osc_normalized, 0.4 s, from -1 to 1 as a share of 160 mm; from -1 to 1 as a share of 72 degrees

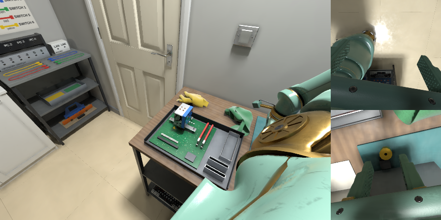R 99 -606 78, 1 0 -100, 24 -97 0, 43. L 221 519 218, 1 0 -100, 100 0 1, 110. Base. Head -43 43. Camera 123 -57 567, 53 -50 -68, -68 -73 0

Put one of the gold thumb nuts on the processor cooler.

[-0.007, -0.001, -0.014, 0.000, 0.000, 0.000, 0.22, 0.000, 0.000, 0.000, 0.000, 0.000, 0.000, -1.00, 0.000, 0.000, 0.000, 0.000, 0.000]
